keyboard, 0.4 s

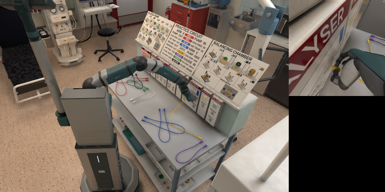R 355 1000 1177, 9 76 64, 51 51 -69, 1, tips 18 35 106, 22 57 109, 6 45 62. Base. Camera 1978, 0 64 77, 100 0 0

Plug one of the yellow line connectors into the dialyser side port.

> x1 thumb 0 -3 2 index -1 3 2
